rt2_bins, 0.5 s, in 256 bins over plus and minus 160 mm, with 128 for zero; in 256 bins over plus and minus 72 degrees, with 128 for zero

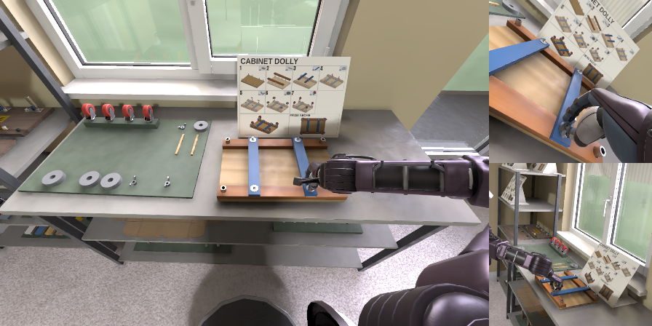R 401 -296 67, 1 0 -100, 92 -40 0, 6, tips 5 33 102, 19 47 103, 8 55 105, -8 35 48, -18 34 44. Base. Head -15 49. Camera 126 -20 555, 63 -17 -75, -26 -97 0

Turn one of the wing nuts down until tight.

0 130 130 129 130 128 114 219 128 123 129 128 129 129 128 130 129 128 127 131 128 128 131 128 128 128 128 128
